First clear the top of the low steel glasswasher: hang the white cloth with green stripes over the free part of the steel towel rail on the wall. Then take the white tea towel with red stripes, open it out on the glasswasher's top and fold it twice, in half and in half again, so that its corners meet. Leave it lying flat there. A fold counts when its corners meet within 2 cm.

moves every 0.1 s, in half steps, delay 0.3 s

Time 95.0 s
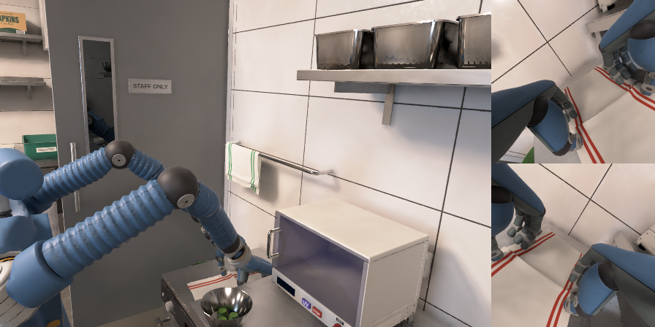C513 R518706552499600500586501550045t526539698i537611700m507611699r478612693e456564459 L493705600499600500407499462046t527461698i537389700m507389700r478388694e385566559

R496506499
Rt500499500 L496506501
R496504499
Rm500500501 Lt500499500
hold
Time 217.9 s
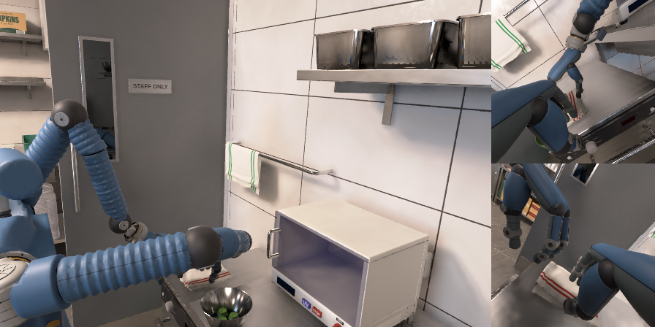C513 R468700585486596522448474581050t527537698i537613699m507612699r478614694e473601452 L431693564511599507416513447049t526463698i537387700m507387700r478386694e354531537

hold
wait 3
L496498503
hold
hold
hold
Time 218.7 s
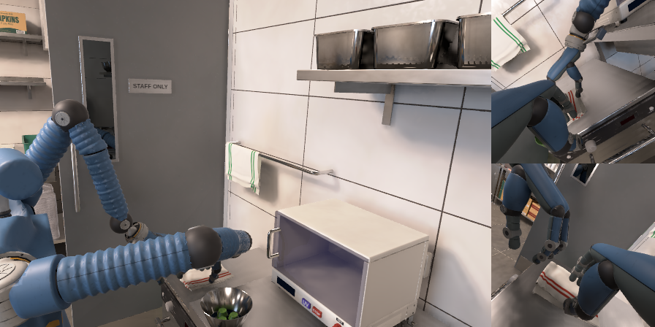C513 R468700585486596522448473581050t527537698i537613699m507612699r478614694e473601452 L431693564510599506416512446049t526463698i537387700m507387700r478386694e353531537

hold
Lt515493500i501487501m500496501
Lt556468492i503457498m499474507r499485503
Lt579437470i506419481m499428501r497451501
Lt564413444i508409460m500400481r494408480
Lt514408431i507436461m502413465r493410465
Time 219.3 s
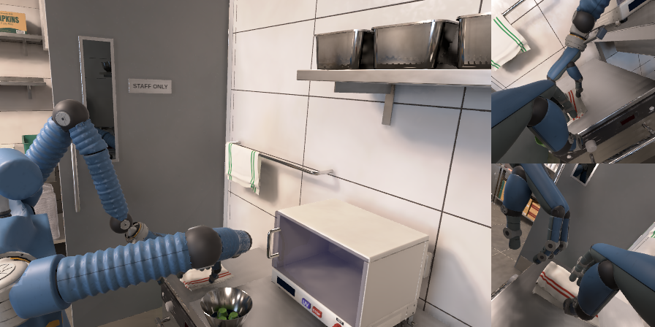C513 R468700585486596522448473581050t527537698i537613699m507612699r478614694e473601452 L431693564510599506416512446051t537459699i537378701m507384701r478386694e354531538

Lt482433447i504470476m502445464r495441464
Lt484471476i502490490m500487490r499484487
Lt491493497i501501502m498499499
Lt495509513i502515514m498559526r503527519
Ri501498500 Lt486520523i503536529m498637501r508611523
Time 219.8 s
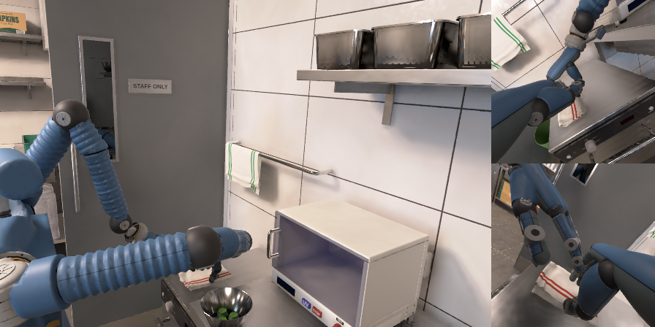C513 R469699585485596522448473581050t527537698i536614699m507612699r478614694e473601452 L430694564510599506416511447042t600339620i547274658m510269677r469276663e354531538

Lt473530526i503542528m500652433r511656467
Lt467526517i502530518m502593406r509620413
Ri500501500 Lt474517510i500514507r504544415
Ri500501500 Lt488508502i499507503
Lt497505501m500499491r500498489
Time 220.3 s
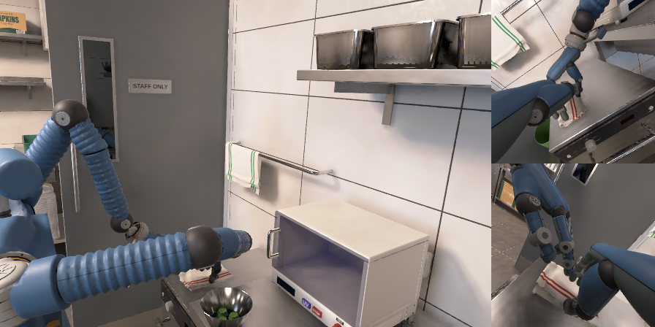C513 R468700585485596522448473581049t527537698i537612699m507612699r478614694e473601452 L431693564509599506416511446000t574363647i550314688m509431646r480424660e353530537

Lt501503500i500502501m500498494r500499496
L500504500t500502500
R498498500 L500514502e527518531
R498502500 L505530503e540528557
R498504502 L505542505500500498500e550538578
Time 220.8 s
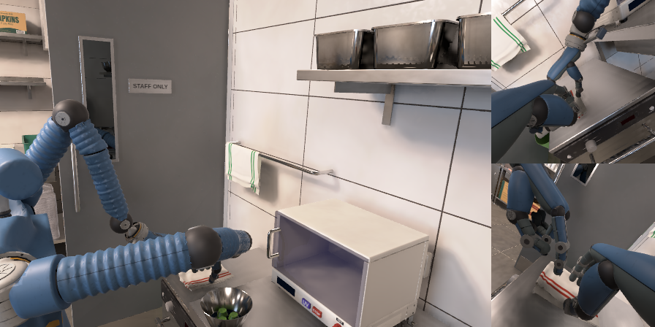C513 R468700585486596522448473581050t527537698i537613699m507612699r478614694e473601452 L431693564510599506416512446000t556376651i550324693m510436604r481439595e354531538

R496506503498500498500 L507550505e556546587
R496504501 L507550505e554552589
R496502501 L505542503e545548581
L503532504e535542564
R496498501 L500518502500500498500e523528542
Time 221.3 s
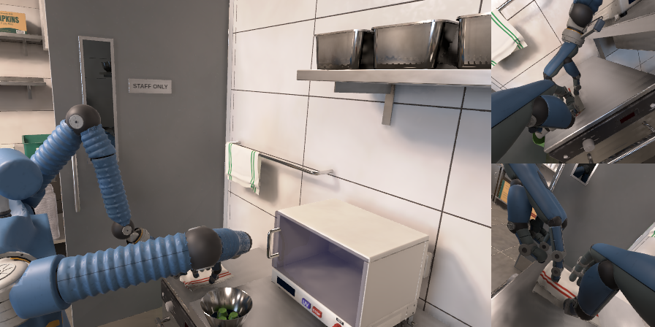C513 R468701585486597522448474581050t527537698i537613699m507612699r478614694e473601453 L433702565510599506416512447000t556376651i550324693m510435603r481439595e363538552

Le513518524
hold
R498498498
hold
hold
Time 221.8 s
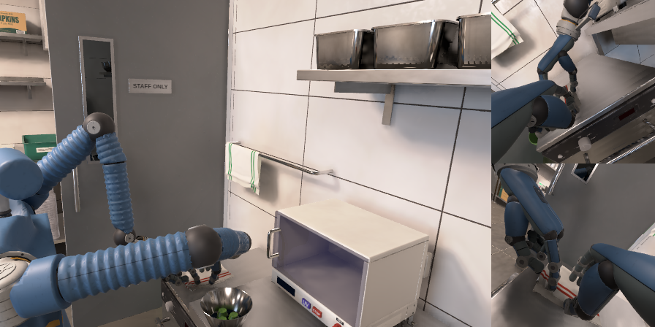C513 R468702585486597521448475581050t527537698i537613699m507612699r478614694e473601453 L434708566511599506416513447000t556376651i550324693m510435603r481439595e367543560

R498500500 L500500500
R498504500500502500500 L500504502
R498506500 L500508502
R498508498 L501508504500500502500
R498506498502500500500 L500506502
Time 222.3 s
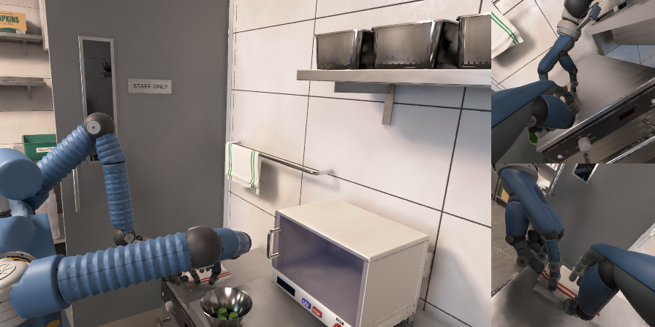C513 R468702585486597521448475581050t527537698i537613699m507612699r478614694e473602453 L434708566511599506416513446000t556376651i550324693m510435603r481439595e367543560

L500502502
R496502501 L498502500
R496502501 L498502500
Rt499498501 L498504500
L496504499
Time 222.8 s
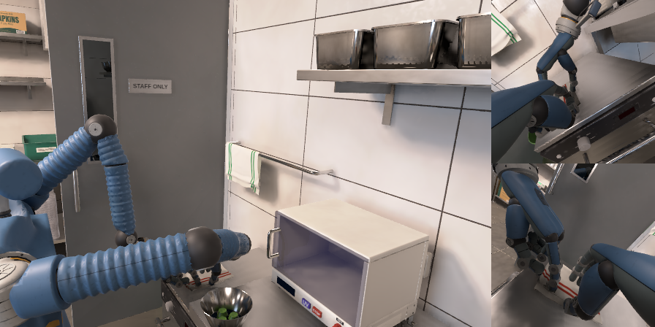C513 R468703585487597522448474582048t527538697i537613699m507612699r478614694e473602453 L434710566510599507416512446000t556376651i550324693m510435603r481439595e369544560

hold
L496502499500500500500i500501500
Rt499497500
L498500500i500502501
hold
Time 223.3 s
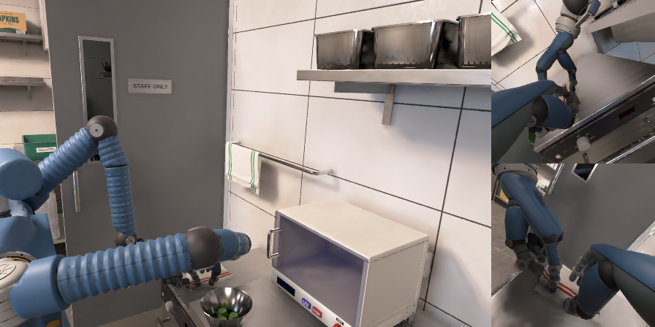C513 R468703585487597522448474582048t527538698i537613699m507612699r478614694e473602453 L434711566511599507417513446000t556376651i550323693m510435603r481439595e369545561

hold
Rt499497501
hold
Rt499496501 Li500502501
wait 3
Rt498496500
hold
hold
Rt499496500 L496500499
L493500497i500502500
Rt499496501 L489500496
L487500496
Rt499495501 L485500495
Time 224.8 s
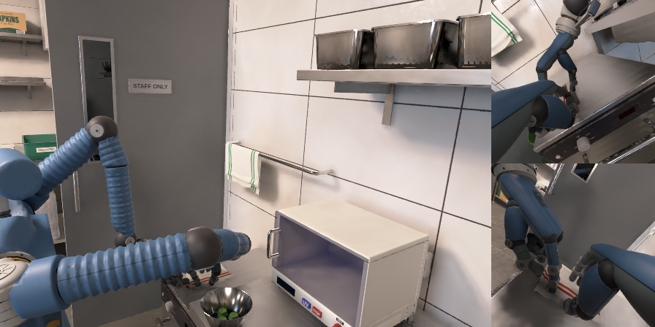C513 R468703585486597522448474582049t526537698i537613699m507612699r478614694e473602453 L434711566511599507417513446000t556376651i550324693m510435603r481439595e370546561

L485500495i499502501
L482500493
L482500493i499503501
L482500493
L487500494
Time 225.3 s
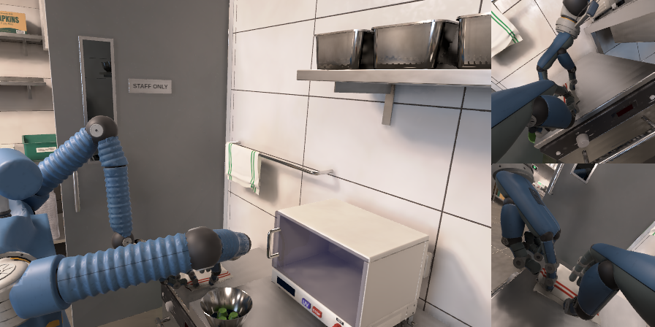C513 R468703585486597522448474582050t526537698i537613699m507612699r478614694e473602453 L432711565511599507417513446000t556376651i550324693m510435603r481439595e369545560

L489500496
hold
L496500499
hold
Li500503502
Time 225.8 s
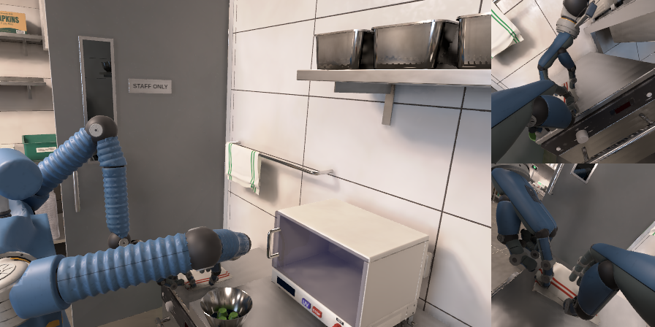C513 R468703585486597522448474582050t526537698i537613699m507612699r478614694e473602453 L429711564511599507417513446000t556376651i550324693m510435603r481439595e369545560

hold
R498500498 L496498501
R498494498 L498492500i501503501e497500517
R498486500 L498484498e489494529
R501472506502502502500 L500472498e482488534
R507464517505504503500t499500500 L501468496e480484524
R518464529507510505500t500503499 L506474491i500498499e487490519
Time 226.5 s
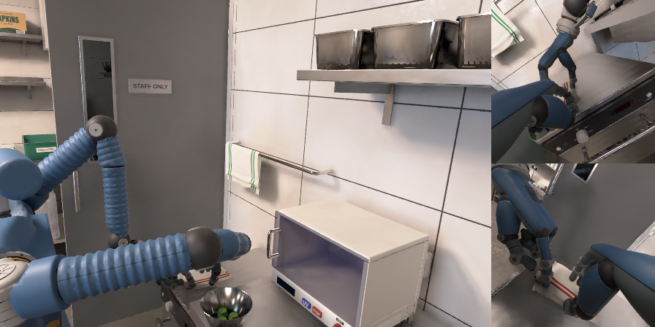C513 R468703585486597522448474582052t526535698i537613699m507612699r478614694e473602452 L429710564511599507417513447000t556376651i550325694m510435603r481439595e368544562

R528474539509512506500t501504499 L507486486e497502517
R534484546511516506500 L511496484498500502500e506512521
R534488546513516506500 L511500485e508514521
R524490538511512504500 L510500488e509512515
R515492526509508502500 L503498493
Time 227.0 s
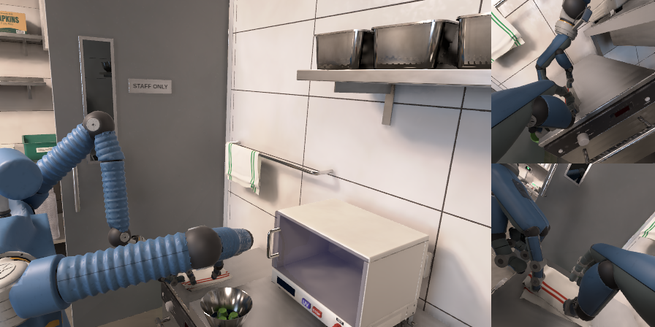C513 R472696591485595527454469583051t526536698i537613699m507612699r478614694e473604453 L430706562510599507417512446000t556376651i551325694m510435603r481439595e365542565

L499496496
hold
hold
hold
R493498493498498498500 L499498504
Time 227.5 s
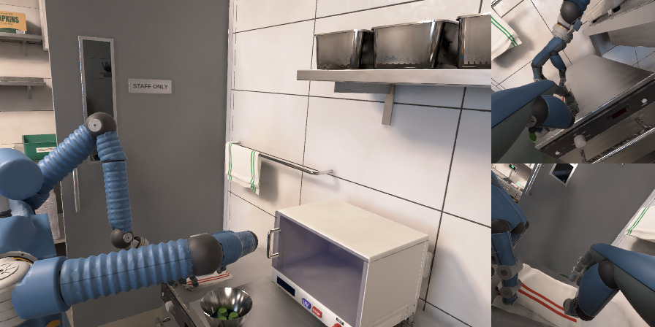C513 R477695598484593534461462584050t526536698i537613699m507612699r478614694e474608455 L432706560509599506416511446000t556376651i551325693m510435603r481439595e366543566

R487500486495496497500 L497496507
R476502472493492495500 L498494513
R468506462491488494500 L497492517
R462508454488484492500 L500492520502500498500
R461512457486484493500 L500496520
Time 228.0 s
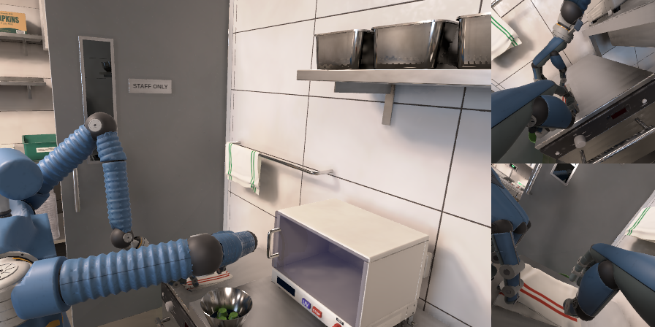C513 R476696596484593532459464584050t526536698i537613699m507612699r478614694e474606454 L432706560509599506416511446000t556376651i551325693m510435603r481439595e366543567

R466516462489488494500 L500502520
R472520471491492498500 L500508518
R482518479 L501510514
R489512488 L500510508
L499504504
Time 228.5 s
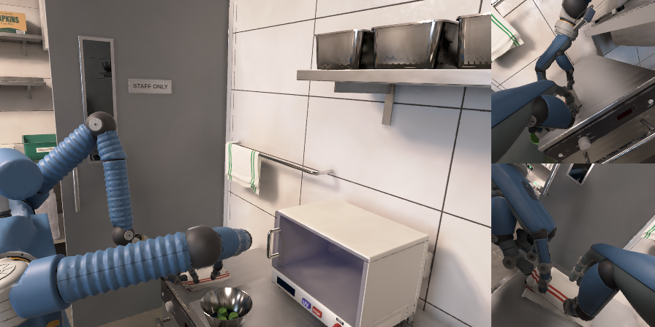C513 R468699587487596524450473582050t526536698i537613699m507612699r478614694e473600451 L433706565510599507416512447000t556376651i551325693m510435603r481439595e365543570

R495500497 L498500502
hold
hold
hold
hold
R498502500500498500500 L498502498
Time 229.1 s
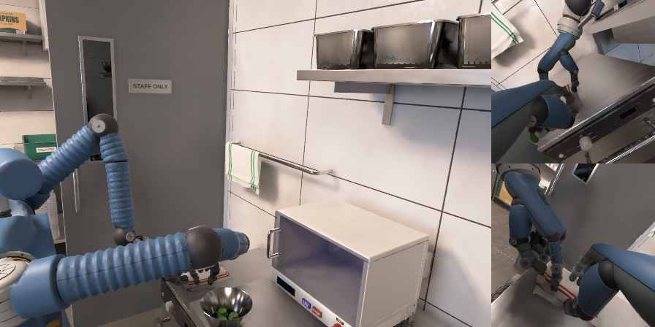C513 R467702584486597522449474582050t526536698i537613699m507612699r478614694e473601451 L433708566510599507416512446000t556376651i551325693m510435603r481439595e366545572

R496506501 L498508498
R496510501 L498512498
R496508503 L498512500
L498510498
R498502500500498500500t500500501 L498506500
Rt500499501 L498504500
L498502500498500500500i499500500
